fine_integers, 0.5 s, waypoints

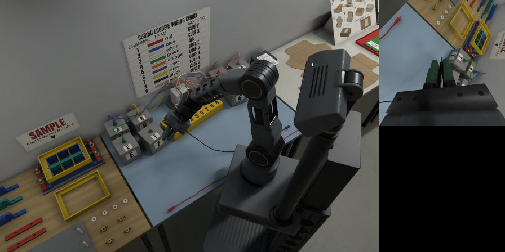R 455 25 256, 43 56 -70, 81 10 58, 10. Base. Camera 79 667 1242, 24 -57 -78, -94 -34 -4
45469,2478,25616,17258,23173,12022,1022,0,0,0

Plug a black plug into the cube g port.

42025,-7457,29397,11241,24945,6479,0,24,-3,-3
